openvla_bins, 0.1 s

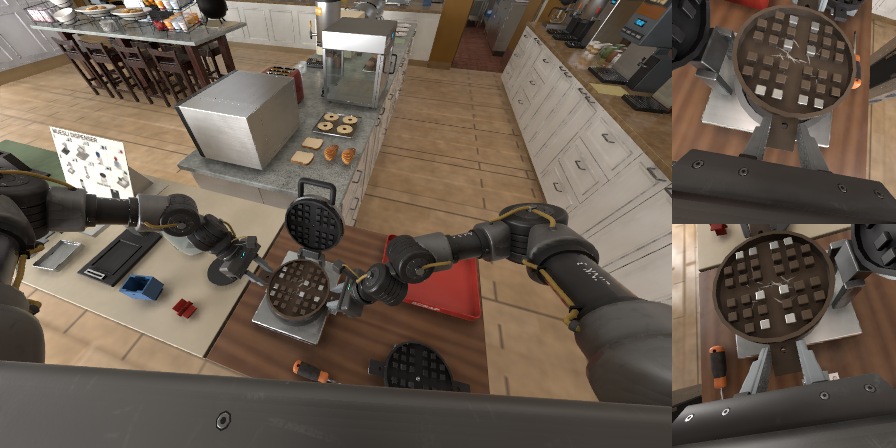R -5 210 641, -53 38 76, 31 -74 59, 36. L -217 158 684, 52 65 55, -30 74 -59, 36. Base. Camera 1612, 0 -62 -78

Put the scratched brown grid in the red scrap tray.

145 129 123 128 124 124 0 143 132 120 128 125 124 60 128 128 128
